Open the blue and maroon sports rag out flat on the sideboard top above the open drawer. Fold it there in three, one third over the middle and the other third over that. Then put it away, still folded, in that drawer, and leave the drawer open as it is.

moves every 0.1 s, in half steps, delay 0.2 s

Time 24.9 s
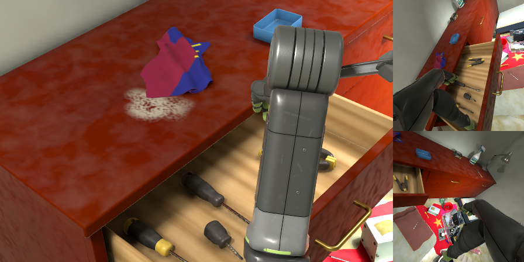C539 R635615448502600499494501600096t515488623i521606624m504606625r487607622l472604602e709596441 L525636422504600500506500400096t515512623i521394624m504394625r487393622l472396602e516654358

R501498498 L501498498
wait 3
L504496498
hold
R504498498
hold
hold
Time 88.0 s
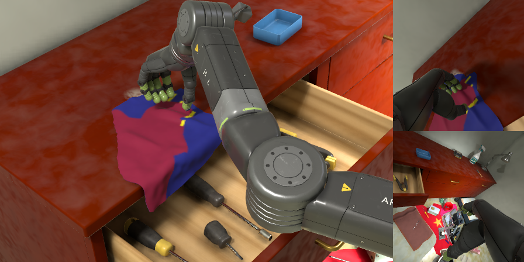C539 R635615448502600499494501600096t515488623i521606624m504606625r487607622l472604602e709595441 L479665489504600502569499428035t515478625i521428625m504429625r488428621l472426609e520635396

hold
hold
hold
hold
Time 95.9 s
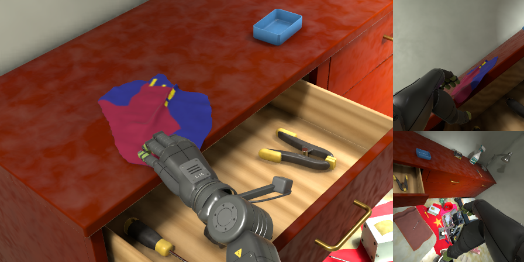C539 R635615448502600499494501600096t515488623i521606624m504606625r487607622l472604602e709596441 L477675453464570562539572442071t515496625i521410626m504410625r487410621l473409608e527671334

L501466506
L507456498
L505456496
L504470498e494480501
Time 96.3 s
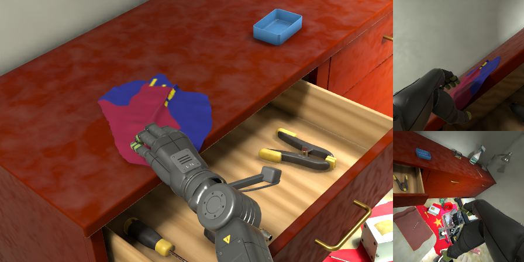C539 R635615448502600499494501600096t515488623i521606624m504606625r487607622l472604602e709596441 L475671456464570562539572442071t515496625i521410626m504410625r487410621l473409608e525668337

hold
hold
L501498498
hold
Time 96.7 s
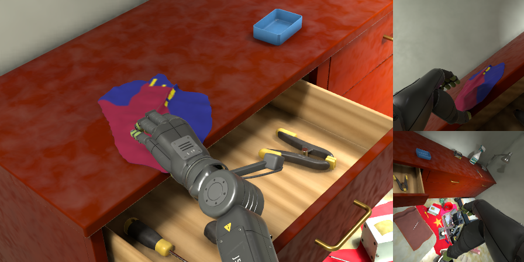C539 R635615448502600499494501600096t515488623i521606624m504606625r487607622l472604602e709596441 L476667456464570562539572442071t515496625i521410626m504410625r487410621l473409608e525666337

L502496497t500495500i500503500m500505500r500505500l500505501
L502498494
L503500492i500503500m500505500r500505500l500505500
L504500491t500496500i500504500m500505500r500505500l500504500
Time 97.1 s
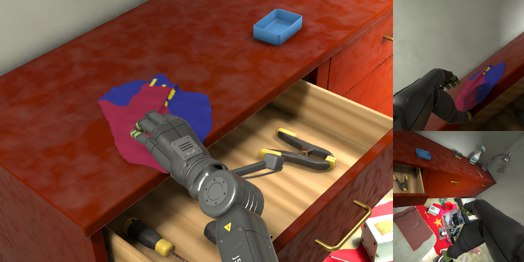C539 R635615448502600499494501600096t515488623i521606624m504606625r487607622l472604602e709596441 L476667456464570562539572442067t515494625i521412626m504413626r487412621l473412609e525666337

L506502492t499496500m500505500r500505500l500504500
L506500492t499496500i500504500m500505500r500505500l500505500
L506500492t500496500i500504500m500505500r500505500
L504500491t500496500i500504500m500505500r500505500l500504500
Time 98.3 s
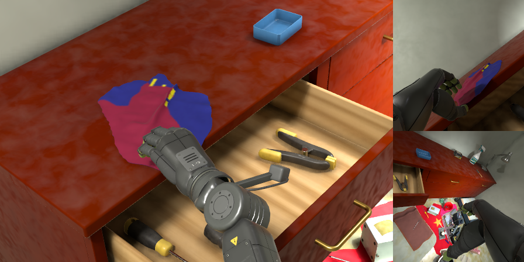C539 R635615448502600499494501600096t515488623i521606624m504606625r487607622l472604602e709596441 L478669452464570562539572442036t515480625i521427626m504431626r487430621l473427609e527668333

L504500495t500495500i500507500m500506500r500505500l500505500
Lt500495500i500507500m500506500r500505500l500505500
L502496497t500495500i500507500m500506500r500505500l500505500
Lt500495500i500507500m500506500r500505500l500505500
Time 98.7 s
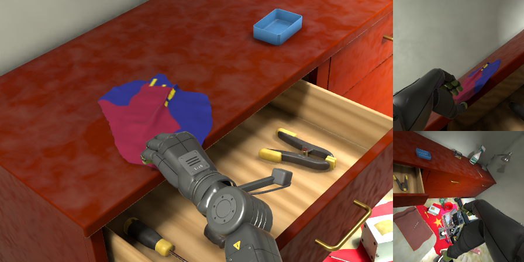C539 R635615448502600499494501600096t515488623i521606624m504606625r487607622l472604602e709596441 L479670451464570562539572442021t515474625i521436626m504439626r487437621l473434609e528669332

Lt500495500i500507500m500506500r500505500l500505500
Lt500494500i500507500m500506500r500505500l500505500
Lt500494499i500507499m500506499r500505500l500505500
Lt500494499i500508498m500506499r500505500l500505500
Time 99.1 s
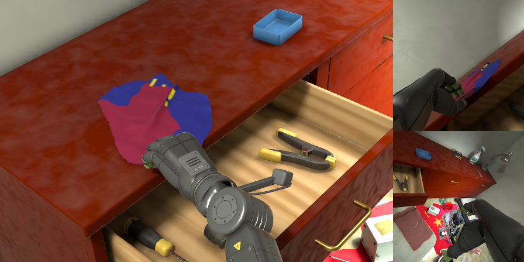C539 R635615448502600499494501600096t515488623i521606624m504606625r487607622l472604602e709596441 L479670451464570562539572442009t515468625i521443626m504446626r487443622l472440609e528669332

Lt500495500r500505500l500506500
Lr500505500l500506500
Lt500494500r500504500l500505500
Lt500492500r500503500
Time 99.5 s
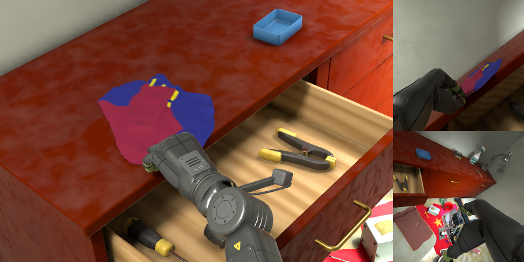C539 R635615448502600499494501600096t515488623i521606624m504606625r487607622l472604602e709596441 L479670451464570562539572442000t515464625i521450626m504452625r487449622l472447610e528669332

Lt500494498i499502499
Lt501489496i499506498m500503499
Lt501483493i499510496m500505497
Lt502481493i499511496m500506497
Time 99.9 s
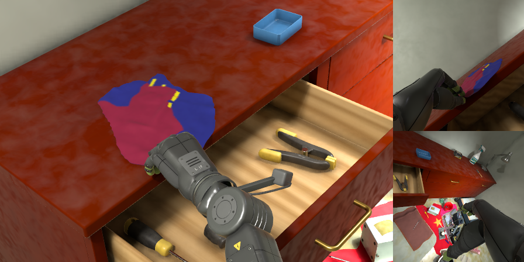C539 R635615448502600499494501600096t515488623i521606624m504606625r487607622l472604602e709596441 L479670451464570562539572442000t515462626i521449626m504452626r487453622l472451609e528669332

hold
hold
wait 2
L500466507492498491500
L497438520481496483500
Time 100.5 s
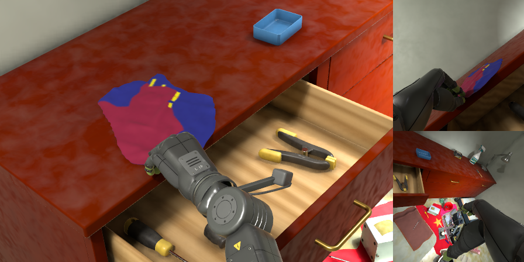C539 R635615448502600499494501600096t515488623i521606624m504606625r487607622l472604602e709596441 L479670451464570562539572442000t515462625i522450626m503453625r487453622l472451609e528669332

L495426539476496479500
L491438548476496479500
L483448555477496480500
L476456557477496480500
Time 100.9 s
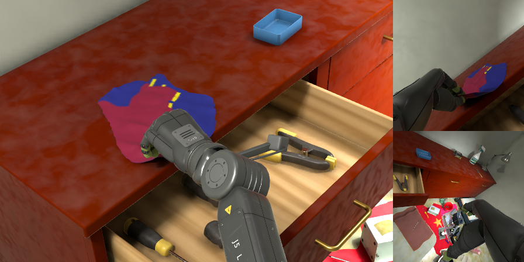C539 R635615448502600499494501600096t515488623i521606624m504606625r487607622l472604602e709596441 L477660456471581551549559435000t514462625i522450626m503453625r487453622l472451609e520655342

L474466561479494479500
L474478563480494480500
L473490565480494480500
L470502563479494479500
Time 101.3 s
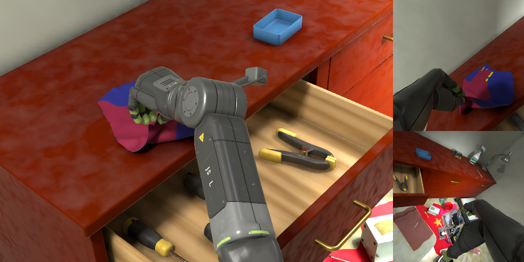C539 R635615448502600499494501600096t515488623i521606624m504606625r487607622l472604602e709596441 L473654468483591537558539429000t514462625i522450626m503453625r487453622l472451609e515646363

L468516558477494477500
L469530554478494476500
L472540539478492476500
L477542527478492476500
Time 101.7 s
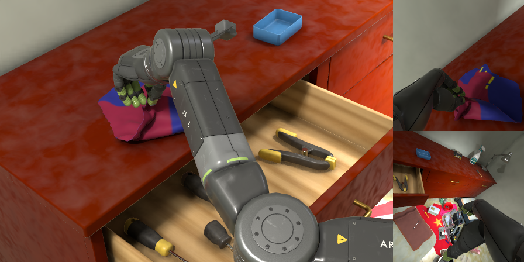C539 R635615448502600499494501600096t515488623i521606624m504606625r487607622l472604602e709596441 L467657481498598521565517426000t514462625i522450626m503453625r487453622l472451609e517636386

L486532512485494483500
hold
hold
hold
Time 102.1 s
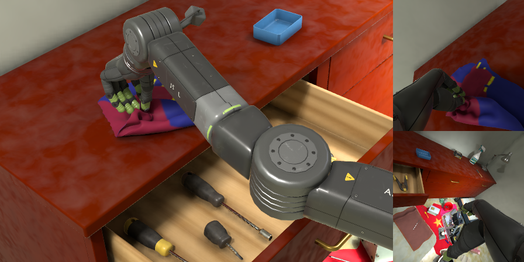C539 R635616448502600499494501600096t515488623i521606624m504606625r487607622l472604602e709596441 L463665486513599509569498428000t514462625i522450626m503453625r487453622l472451609e522633402

hold
hold
hold
hold
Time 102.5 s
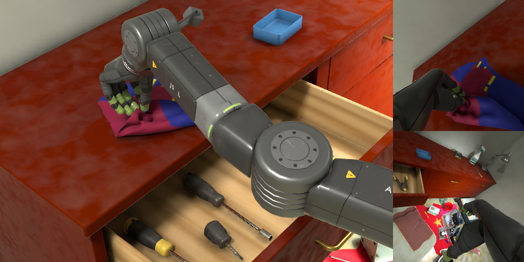C539 R635615448502600499494501600096t515488623i521606624m504606625r487607622l472604602e709596441 L463665485512599509570498428000t514462625i522450626m503453625r487453622l472451609e522633401

hold
hold
hold
hold
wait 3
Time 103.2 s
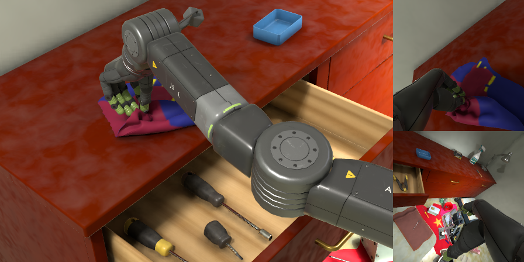C539 R635615448502600499494501600096t515488623i521606624m504606625r487607622l472604602e709596441 L463665485512599509570498428000t514462625i522450626m503453625r487453622l472451609e522633401

hold
hold
hold
hold
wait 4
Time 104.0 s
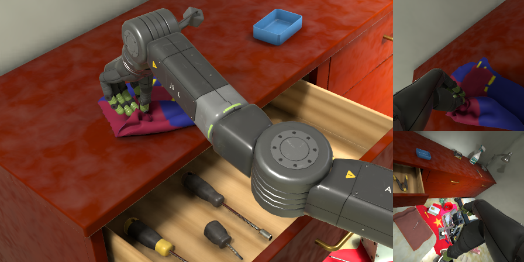C539 R635615448502600499494501600096t515488623i521606624m504606625r487607622l472604602e709596441 L463665485512599509570498428000t514462625i522450626m503453625r487453622l472451609e522633401

hold
hold
hold
hold
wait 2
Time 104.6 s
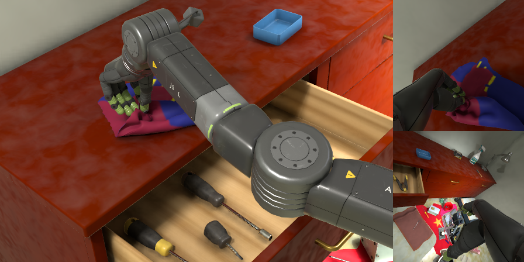C539 R635615448502600499494501600096t515488623i521606624m504606625r487607622l472604602e709596441 L463665485512599509570498428000t514462625i522450626m503453625r487453622l472451609e522633401

hold
hold
hold
hold
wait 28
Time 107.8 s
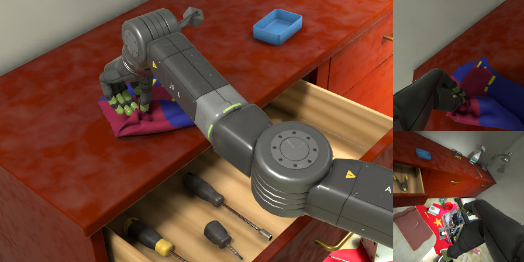C539 R635615448502600499494501600096t515488623i521606624m504606625r487607622l472604602e709596441 L463665485512599509570498428000t514462625i522450626m503453625r487453622l472451609e522633401

hold
hold
hold
hold
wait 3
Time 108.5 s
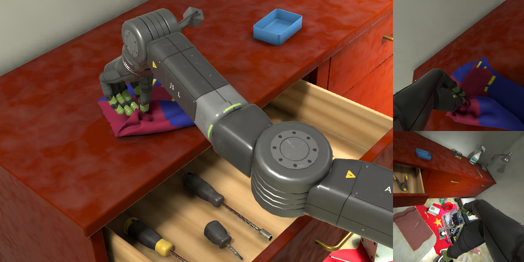C539 R635615448502600499494501600096t515488623i521606624m504606625r487607622l472604602e709596441 L463665485512599509570498428000t514462625i522450626m503453625r487453622l472451609e522633401

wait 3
L501496498502500501500t502484494i498508497m501503498r500498500l500498500
L502496501502500504500t502495497i499498500m501494500r500493500l499493501
L500498503504500505500t501508499i500487500m500485500r500483501l499483501
L498500506505500506500t501514500i500483501m500481501r499481500l500479500
L492502517510500510500t501515501i500483500m501487500r500486500l501485499
L488502529513500515500t500509500i500490499m501491500r500492499
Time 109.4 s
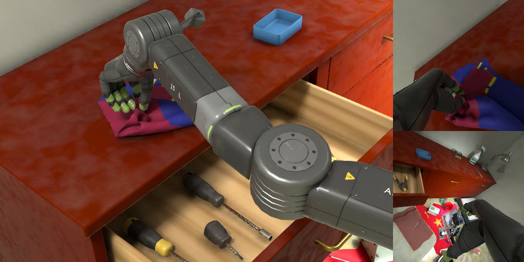C539 R635615448502600499494501600096t515488623i521606624m504606625r487607622l472604602e709596441 L462665487509599512570502428012t515467624i521441626m503440625r487438622l471436610e522633400

L486500532515500519500t500503500r501497500
L486490532517498521500
L488466519517486518500
L494444505515474517500t500499500e496498492
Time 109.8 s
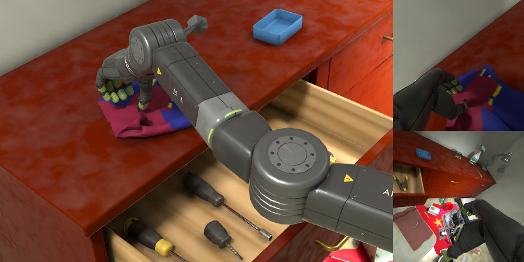C539 R635615448502600499494501600096t515488623i521606624m504606625r487607622l472604602e709596441 L458665493497598522569518430030t515476625i521431625m504431625r488431622l472429609e521635400

L496442489512466514500
L494456478507464510500
L492468471504462508500
L491470473504464508500
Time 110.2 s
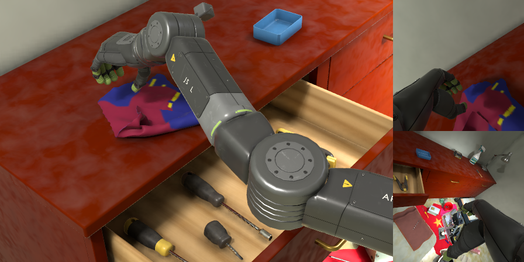C539 R635615448502600499494501600096t515488623i521606624m504606625r487607622l472604602e709595441 L456655492482595527579530447030t515475625i521431625m504431625r488431622l472429609e520634397

L495478481504478505500
hold
L502496497500498500500
hold
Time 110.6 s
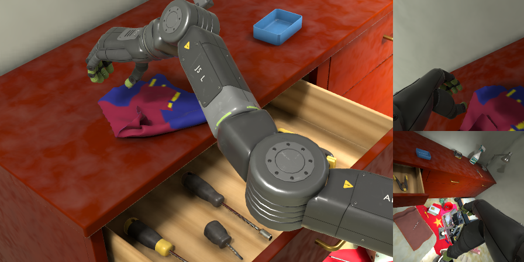C539 R635615448502600499494501600096t515488623i521606624m504606625r487607622l472604602e709595441 L454651489474593526586534462030t515475625i521431625m504431625r488431622l472429609e520633396

hold
Lt505513501i499494501m500496500r500495501l501496500
L502496497t504516501i499493501m500494502r501494501l501494500
Lt503517501i499493501m500494502r501494501l501494500
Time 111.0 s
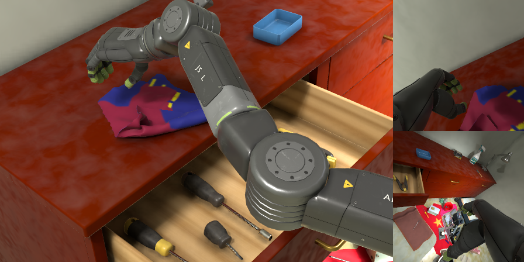C539 R635615448502600499494501600096t515488623i521606624m504606625r487607622l472604602e709595441 L454651489474593525586534462033t516477625i521430625m504430625r488430622l472428609e520633396

Lt503513500i500493500m500493501r501493501l501494499
Lt504511500i500493500m500493501r500493501l501494499
Lt504510499i500493500m500493501r500493501l501494499
Lt504509499i500494500m500493501r500493500l501494499
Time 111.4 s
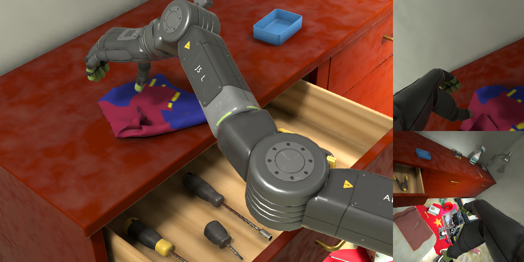C539 R635615448502600499494501600096t515488623i521606624m504606625r487607622l472604602e709595441 L454651489474593525586534462062t521497626i520420626m504421627r489421624l474420609e520633396

Lt504509498i500495500m500493500r500493500l501494499
Lt504508498i500496500m500494500r499493500l501494499
Lt504508498m500494500r499493500l500495499
Lt504506498i500498500m500494499r499494499l500495499
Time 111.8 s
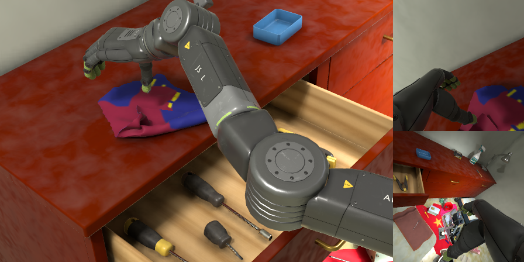C539 R635615448502600499494501600096t515488623i521606624m504606625r487607622l472604602e709595441 L454651489474593525586534462080t526508624i520413626m504413628r488412624l475412608e520633396

Lt505506498i500498500m500495499r500495499l499496499
Lt505505497m500495499r500495499l499497499
L519500489t505504498m500494499r500495499l499497499
L546506472500496500500t504502498i500499500m500494499r500495499
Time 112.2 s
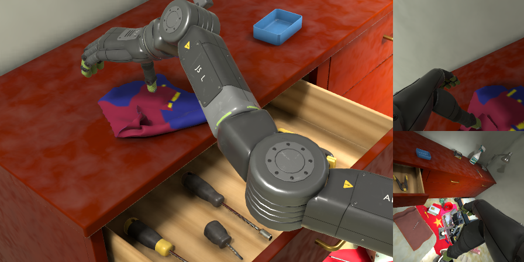C539 R635615448502600499494501600096t515488623i521606624m504606625r487607622l472604602e709595441 L454651489474593525586534462093t532516621i520411626m504406627r488405623l474407606e520633396

L566510457498494499500t502501500m500495499l500499500
L573510450498494499500t502500500i500499500m500495499r500498499l500499500
L575510452497494498500t502499500m500496499l500499500
L575510454497494498500t507500499i500499500l500498499
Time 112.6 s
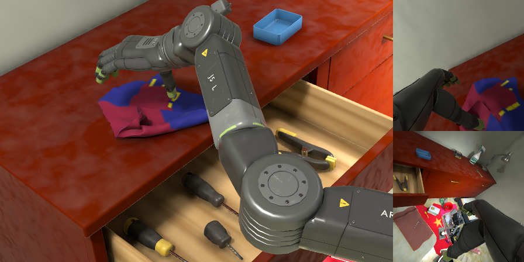C539 R635615448502600499494501600096t515488623i521606624m504606625r487607622l472604602e709595441 L465654481474593524587534465096t536518620i520410626m504399626r488400622l474405606e517636386

L577510456498494496500l500498499
L575508454498494496500
L561506463497496498500t506500498i500499500
L533500480t506500498
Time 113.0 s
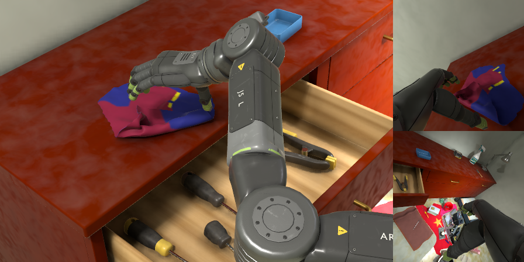C539 R635615448502600499494501600096t515488623i521606624m504606625r487607622l472604602e709595441 L480656472474594522589532469096t542518619i520409626m504397625r488400621l473402605e515639377

Lt504500499
L501498498t502500500i500499500
Lt502500500
Li500499500
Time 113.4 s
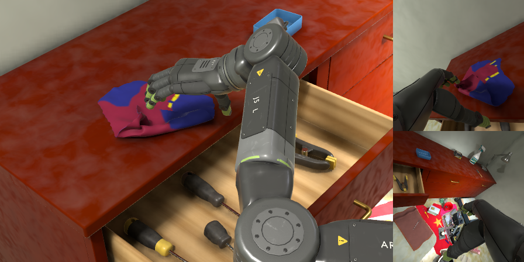C539 R635615448502600499494501600096t515488623i521606624m504606625r487607622l472604602e709595441 L483657470474594521590532469096t548518617i520408626m504397625r488400621l473402605e515640376

Lt512488500i501491498m500496500r500499500
Lt532455492i503475492m500487498r499491498l499498499
Lt532415474i505460480m500466489r498481495l495490495
Lt499396459i505462476m500459481r496467485l490482488
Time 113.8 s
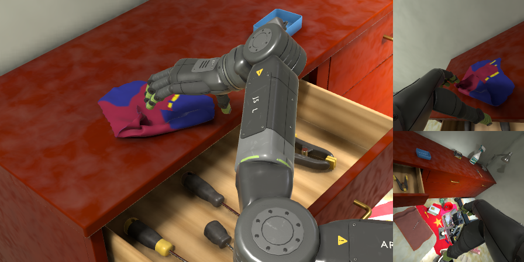C539 R635615448502600499494501600096t515488623i521606624m504606625r487607622l472604602e709595441 L483657470474594521590531469095t564504617i521397624m504392625r487397621l473402605e515640376

Lt475420465m500471484r496467480l489481485
Lm500487490r497482488
Lt484488495i501495494m500493493r499490491
Lt493497499r499495495l498496495
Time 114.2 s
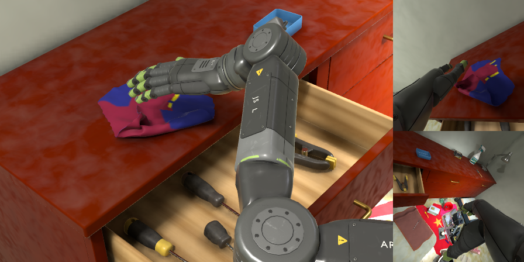C539 R635615448502600499494501600096t515488623i521606624m504606625r487607622l472604602e709595441 L483657470474594521590531469029t562399575i526360601m504352607r483361603l462381590e515640376

L507500498498498499500
L533516490496498492500t499499500
L556532483493498487500r500499499
L552542482492500484500
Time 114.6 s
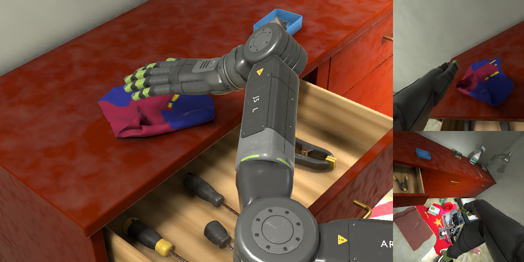C539 R635615448502600499494501600096t515488623i521606624m504606625r487607622l472604602e709595441 L484657470475595520590530469030t555396574i527357597m504347602r482356598l460378586e515640376

L532544492494500485500
L500538500496500489500
L478530506496500495500
L466522509498500496500
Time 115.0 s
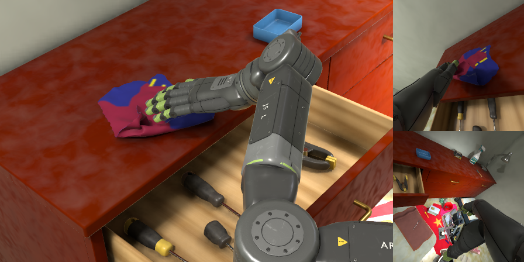C539 R635615448502600499494501600096t515488623i521606624m504606625r487607622l472604602e709595441 L493668467485598515593519468030t556396574i527357597m504347602r482355597l460377585e515641375

L463518509
L464514510
L467512510
L469512511
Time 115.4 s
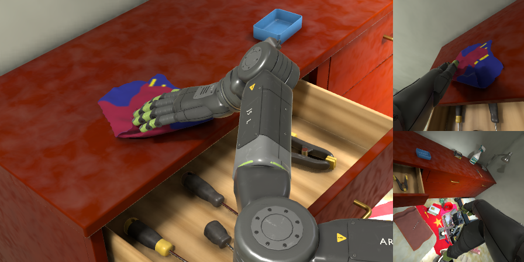C539 R635615448502600499494501600096t515488623i521606624m504606625r487607622l472604602e709595441 L485673469487598514593517468030t556396574i527357597m504347602r482355597l460377585e515641376

L470512510
L471510511
L474506511
L480492513502498501500e503498522
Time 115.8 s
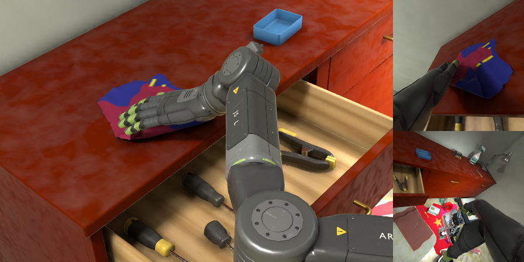C539 R635615448502600499494501600096t515488623i521606624m504606625r487607622l472604602e709595441 L478676472487598514593517468030t556396574i527357597m504347602r482355597l460377585e515640378

L485478516502496501500e508498526
L493464525502494501500
L501456538500490500500
L514466561500486500500
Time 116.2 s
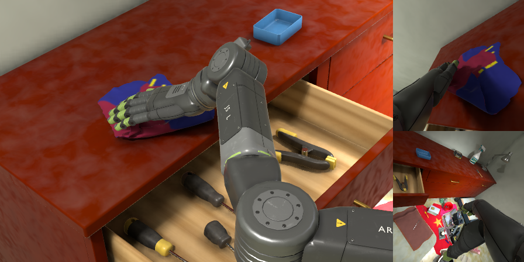C539 R635615448502600499494501600096t515488623i521606624m504606625r487607622l472604602e709595441 L475673476487598514594517470030t556396574i527357597m504347602r482355597l460377585e516639383

L527482583500484500500
L533492596500482500500
L531492597500482500500
L528492592500482500500e575494626
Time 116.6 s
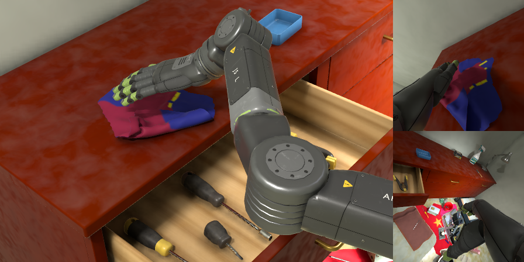C539 R635615448502600499494501600096t515488623i521606624m504606625r487607622l472604602e709596441 L478669491486598513597516481030t556396574i527357597m504347602r482355597l460377585e523633403

L527496586500484500500
L522498557500488500500
L512496524
hold
